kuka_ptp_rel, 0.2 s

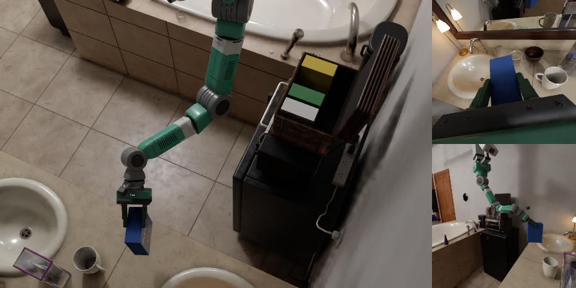R joints -39 26 39 75 29 -62 121, 618 259 312, 51 64 -57, 78 -63 0, 53. Torso joints 529. Base. Camera 632 831 1845, -24 -38 -89, -80 59 -3

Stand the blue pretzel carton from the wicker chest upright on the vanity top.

PTP_REL {A1 -0.33, A2 -0.83, A3 0.84, A4 -6.54, A5 1.19, A6 8.98, A7 -1.77}
GRIP(42.7)
